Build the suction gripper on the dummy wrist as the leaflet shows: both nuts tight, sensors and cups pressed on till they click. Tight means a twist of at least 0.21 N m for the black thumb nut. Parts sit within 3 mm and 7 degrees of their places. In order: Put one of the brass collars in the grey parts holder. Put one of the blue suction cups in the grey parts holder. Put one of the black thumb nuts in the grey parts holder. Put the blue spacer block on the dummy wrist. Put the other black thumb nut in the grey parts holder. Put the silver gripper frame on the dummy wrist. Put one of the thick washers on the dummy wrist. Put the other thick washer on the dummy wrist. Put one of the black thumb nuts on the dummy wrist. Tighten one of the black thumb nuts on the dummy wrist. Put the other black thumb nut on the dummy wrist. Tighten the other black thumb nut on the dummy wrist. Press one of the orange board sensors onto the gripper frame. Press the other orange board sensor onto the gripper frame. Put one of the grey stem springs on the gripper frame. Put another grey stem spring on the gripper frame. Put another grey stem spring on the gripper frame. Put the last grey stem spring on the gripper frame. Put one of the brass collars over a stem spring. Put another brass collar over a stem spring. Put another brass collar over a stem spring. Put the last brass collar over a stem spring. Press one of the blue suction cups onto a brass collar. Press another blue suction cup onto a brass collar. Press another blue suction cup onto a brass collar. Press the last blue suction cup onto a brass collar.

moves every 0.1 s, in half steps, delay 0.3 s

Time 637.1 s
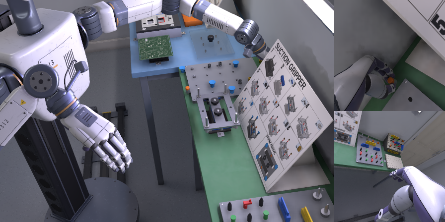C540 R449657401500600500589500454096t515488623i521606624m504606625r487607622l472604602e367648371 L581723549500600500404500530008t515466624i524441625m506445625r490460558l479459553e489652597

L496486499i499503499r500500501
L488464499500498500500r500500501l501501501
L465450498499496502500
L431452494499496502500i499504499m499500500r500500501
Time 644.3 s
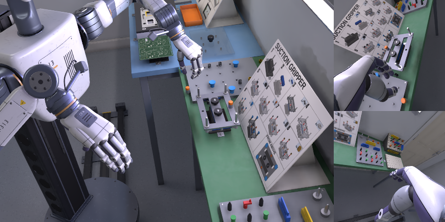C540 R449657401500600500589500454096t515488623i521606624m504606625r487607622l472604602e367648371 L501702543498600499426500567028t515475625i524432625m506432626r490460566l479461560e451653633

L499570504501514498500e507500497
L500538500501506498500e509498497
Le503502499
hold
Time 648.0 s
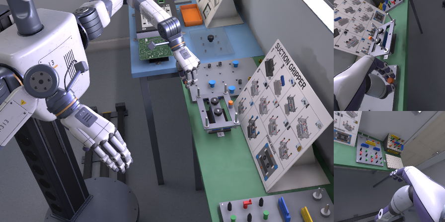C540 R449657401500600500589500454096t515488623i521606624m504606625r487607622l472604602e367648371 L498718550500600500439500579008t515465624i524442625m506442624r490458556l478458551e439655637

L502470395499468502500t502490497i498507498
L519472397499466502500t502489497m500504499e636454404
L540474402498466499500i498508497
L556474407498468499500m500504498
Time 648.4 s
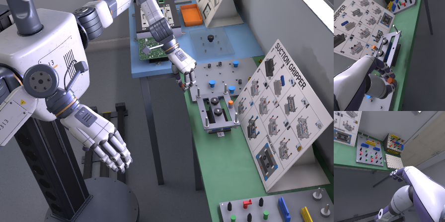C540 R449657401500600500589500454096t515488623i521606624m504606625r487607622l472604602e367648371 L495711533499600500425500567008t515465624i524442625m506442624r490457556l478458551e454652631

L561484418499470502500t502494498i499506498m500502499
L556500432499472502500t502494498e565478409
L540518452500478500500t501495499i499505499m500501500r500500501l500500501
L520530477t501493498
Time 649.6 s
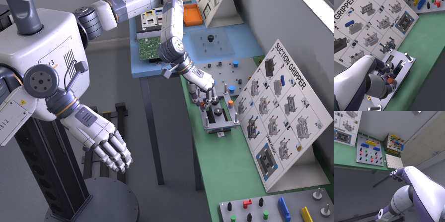C540 R449657401500600500589500454096t515488623i521606624m504606625r487607622l472604602e367648371 L510711505499600498407500537008t515466624i524442625m506442625r490457557l478458552e488643597

L503508499i499505498m500502499
L500510500t501495498m500501499
L500510500t501496499i499504499
L500510500r500501501l500500501
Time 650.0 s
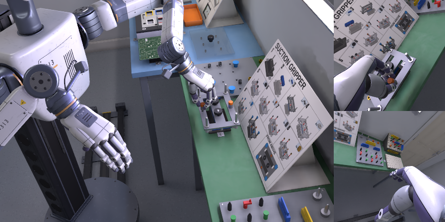C540 R449657401500600500589500454096t515488623i521606624m504606625r487607622l472604602e367648371 L511711505499600498407500537009t515466624i524442625m506442625r490457558l478459552e488643597

L500514500t501494499
L500516500t501493498i499505498
L500514500r499499499l500500499
Lt501492498m500501500
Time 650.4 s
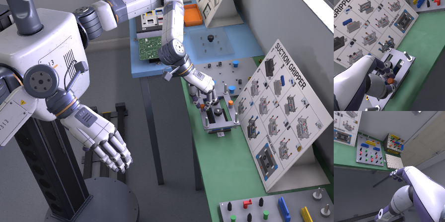C540 R449657401500600500589500454096t515488623i521606624m504606625r487607622l472604602e367648371 L511713505499600498407500537009t515466624i524442625m506442624r490458558l478459553e489644596

Lt501491497m500502499r500499498
Lt502488496i499506498m500503499l500499499
hold
L502504501t502487496m500503499
L502498501t502486496i498507498m500504499l501500499
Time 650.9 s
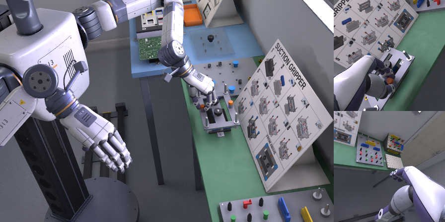C540 R449657401500600500589500454096t515488623i521606624m504606625r487607622l472604602e367648371 L511714505500600498407500537008t515466624i524443625m506443624r490457557l478459552e489644596

L502496501
Lt502487496r500499499
Lt501490497i499506498m500503499
hold
Lt501491497m500502499
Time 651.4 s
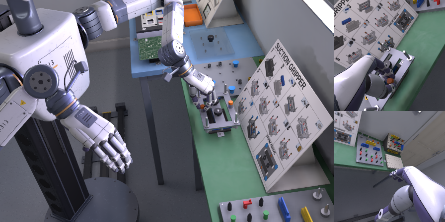C540 R449657401500600500589500454096t515488623i521606624m504606625r487607622l472604602e367648371 L511714505499600498407500537008t515465624i523443625m506443624r490457556l478458551e489644596

Lt501494498i499504498m500501499
Lt500498500i500501500m500501500
L500498500t500501500i500499500m500499500
Lt500503500i500497500m500497500
Lt500504500i500495500m500495500
Lt500508500i500490500m500491501r500502503l500502504
Lt500506500i500492500r500501503l500501503
Lt500503500r500502506l500502506
Li500499500m500498500r500501503
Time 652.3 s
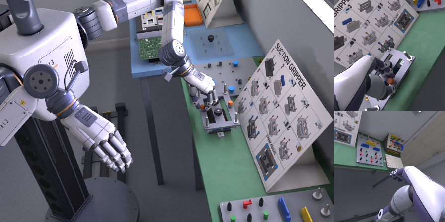C540 R449657401500600500589500454096t515488623i521606624m504606625r487607622l472604602e367648371 L511713505499600498407500537014t515469624i524440625m506440624r490457556l478458551e489644596

Ll500500503
L500496500r500500502l500500502
L500476500
L502452504e492474509
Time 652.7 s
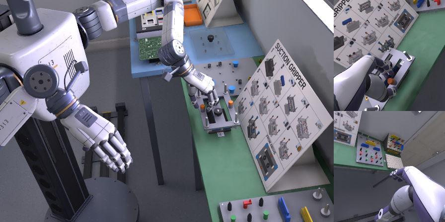C540 R449657401500600500589500454096t515488623i521606624m504606625r487607622l472604602e367648371 L511713505499600498407500537027t515475625i524432625m506432626r490459561l478461556e489644596

L514432519500498500500r500500502l501500501
L528428536502494501500
L547452559502492501500
L559484577500492500500r500501501
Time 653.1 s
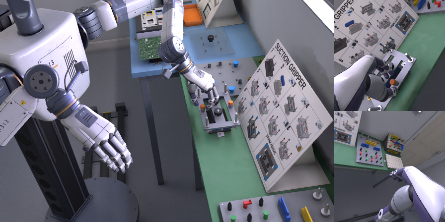C540 R449657401500600500589500454096t515488623i521606624m504606625r487607622l472604602e367648371 L511709505499600498407500537027t515474625i524432625m506432625r490459563l478461558e488642597

L567508587500492500500
L568514588501492498500r500501501e459518552
L567516587501490498500e463514543
L567516587501490498500e466510535
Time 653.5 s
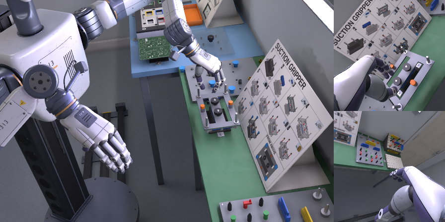C540 R449657401500600500589500454096t515488623i521606624m504606625r487607622l472604602e367648371 L519699516499600499405500532027t515474625i524432625m506432625r490459565l479461559e482640607

L567518587502492501500
L567516587500492500500
L567520587501492498500
L563526582501490498500
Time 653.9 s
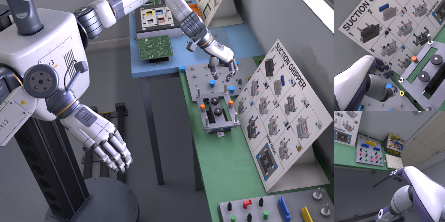C540 R449657401500600500589500454096t515488623i521606624m504606625r487607622l472604602e367648371 L532702533500600499404500526027t515474625i524432625m506432625r491460566l479461559e474644616

L553544568501492498500
L537564549501492498500
L519570525
L508558510
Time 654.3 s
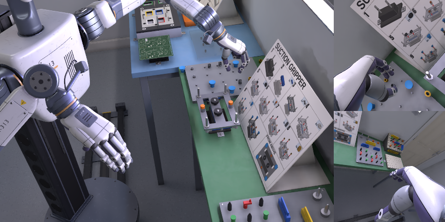C540 R449657401500600500589500454096t515488623i521606624m504606625r487607622l472604602e367648371 L546706550500600500402500521027t515474625i524432625m506432625r491460566l479461559e470647620

L502532501500498500500
L500512500
hold
hold
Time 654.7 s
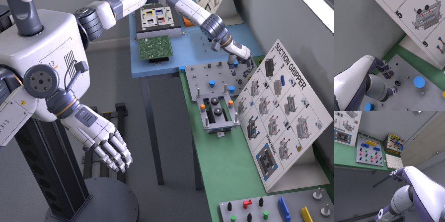C540 R449657401500600500589500454096t515488623i521606624m504606625r487607622l472604602e367649371 L551719557500600500402500518027t515474625i524432625m506432625r491460566l479461559e471649619

L500516500
L500530500e507498493
L500534500
L501528498
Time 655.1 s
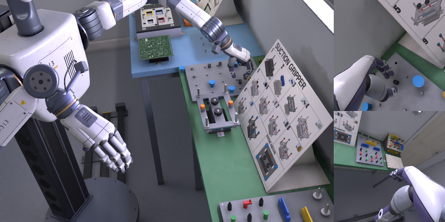C540 R449657401500600500589500454096t515488623i521606624m504606625r487607622l472604602e367648371 L551720557500600500401500517027t515474625i524432625m506432625r491460566l479461559e471649619

L500516500
L500506500
hold
Lt500494500i500506500m500506500
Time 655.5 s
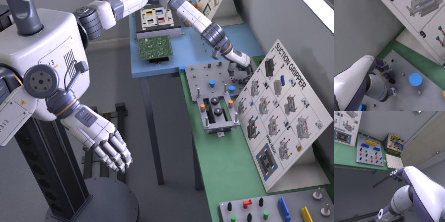C540 R449657401500600500589500454096t515488623i521606624m504606625r487607622l472604602e367648371 L551726557500600500401500517027t515474625i524432625m506432625r491460566l479461559e473649618

Li500511500m500510500
Lt500494500i500505500m500505500
Lt500495500i500505500m500505500
Lt500495500
Lt500496499i499503499m500503499
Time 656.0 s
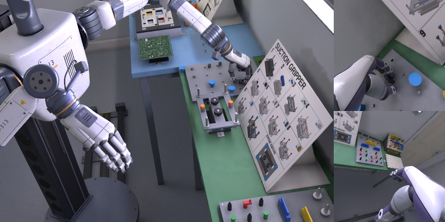C540 R449657401500600500589500454096t515488623i521606624m504606625r487607622l472604602e367648371 L551727557500600500401500517015t515469625i524439626m506439626r491460566l479461559e473649617

Lt501492497i499506498m500505498r500499498l500500498
Lt500499500i500501500m500501500r499500500l500500501
Li500499500
L500496500t500496499i499501499m500501499l500500501
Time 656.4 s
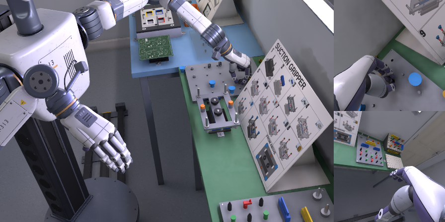C540 R449657401500600500589500454096t515488623i521606624m504606625r487607622l472604602e367648371 L551727557500600500401500517007t515465624i524442625m506442625r491460566l479461559e473649617

L500490500t501491497i499503499m500504498r500500497l500500497
L500482500t501495498i500502499m500502498l501500497
L500478500t500496499i500503499m500502499
L500484500r500500497l501499498
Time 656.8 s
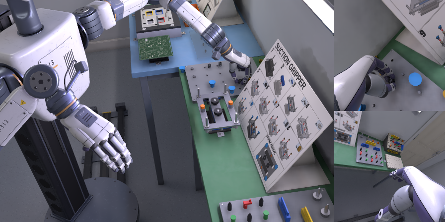C540 R449657401500600500589500454096t515488623i521606624m504606625r487607622l472604602e367648371 L551726557500600500401500517006t515464624i523442625m506443625r490460566l479461559e473649617

L500492500t500494498i499504499m500503499l500500498
Lr500500497l500500498
Li499503499r500499497l500500498
Ll500499498
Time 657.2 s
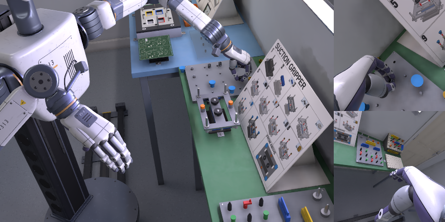C540 R449657401500600500589500454096t515488623i521606624m504606625r487607622l472604602e367648371 L551723557500600500401500517006t515463624i524443625m506443625r490460562l479460556e472649618

L501488498
L499466497
L497442483r500499499l500499498
L491432460
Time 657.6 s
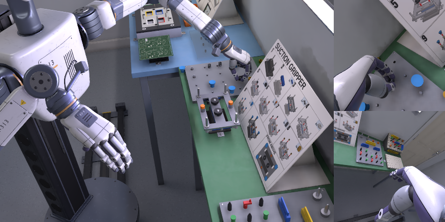C540 R449657401500600500589500454096t515488623i521606624m504606625r487607622l472604602e367648371 L551723557500600500401500517005t515463624i523443625m506443625r490459559l478460553e472649618

L489438432500498500500
L483458408r500499499e540478459
L481476397e548478448
L478484393500498500500t501493498i499504499m500504499r500499499e549478442
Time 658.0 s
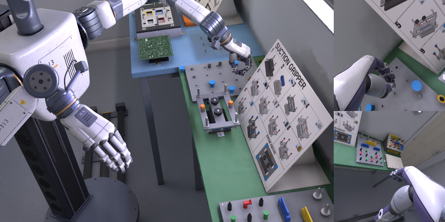C540 R449657401500600500589500454096t515488623i521606624m504606625r487607622l472604602e367648371 L550712552500600500401500517005t515463624i523443625m506443625r490459558l478459551e472647619

L480486394e550480435
L478486393e547480431
L478486393500498500500e547478421
L480486394t501494499i500503499m500503499
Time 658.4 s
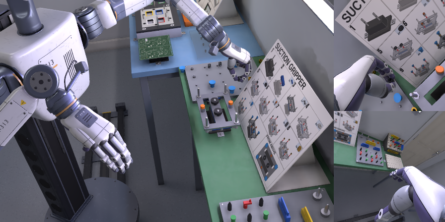C540 R449657401500600500589500454096t515488623i521606624m504606625r487607622l472604602e366648371 L546707532500600500401500515005t515463624i523443625m506443625r490458557l478458551e480643609

L480484394500498500500t500495499m500502499
L478486393500498500500t500496499i500502499r500500501l501500501
L480486399t500497499m500501499
L483488408t500498499i500501500r500501502l501501502e524488415
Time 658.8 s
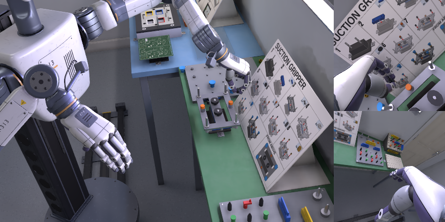C540 R449657401500600500589500454096t515488623i521606624m504606625r487607622l472604602e367648371 L542704511500600500401500514005t515463624i524443625m506443625r490457556l478458551e489639594

L487496431500498500500t500498499r500501503l500501503e515488435
L491508453
L494514477t500497499
hold
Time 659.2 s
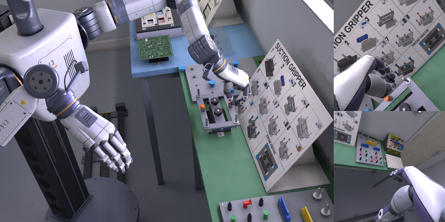C540 R449657401500600500589500454096t515488623i521606624m504606625r487607622l472604602e367648371 L538701491500600500401500513006t515464624i524443625m506443625r490458558l479459553e495637577

hold
Li499502499
hold
hold
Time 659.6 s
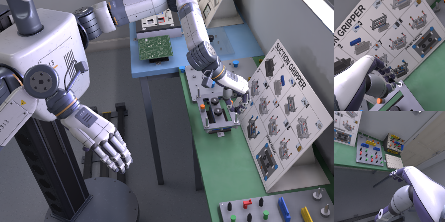C540 R449657401500600500589500454096t515488623i521606624m504606625r487607622l472604602e367648371 L537703487500600500401500512006t515464624i524443625m506443625r490459560l478459555e497637570

L500502500t501496499
L502506501
L500512500r500500499l501500499
L500518500m500502499
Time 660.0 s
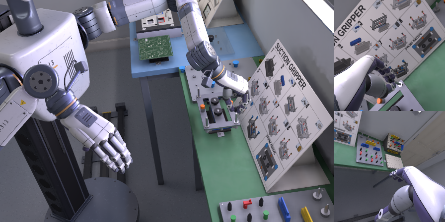C540 R449657401500600500589500454096t515488623i521606624m504606625r487607622l472604602e367648371 L537703487500600500401500512006t515464624i524443625m506443625r490459560l478459555e497637571

L500530500
L500542500t500495499
L500546500r499500499
L500538500t500497499r500500499
